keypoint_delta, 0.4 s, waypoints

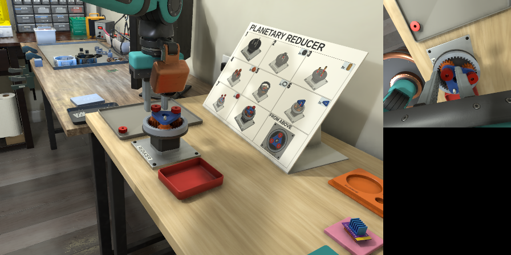R -68 280 692, 0 100 0, 91 0 42, 30. Camera 394, 2 43 90, 100 -5 0

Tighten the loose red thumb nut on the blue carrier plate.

R499500501545500470458500529
